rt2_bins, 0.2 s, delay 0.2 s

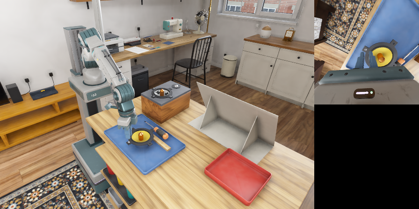R 687 -105 108, 1 0 -100, -61 79 0, 14. Base. Camera 1314 -454 718, -65 54 -53, 64 77 0

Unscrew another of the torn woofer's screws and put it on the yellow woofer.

0 121 151 154 129 129 70 222 128 128 128
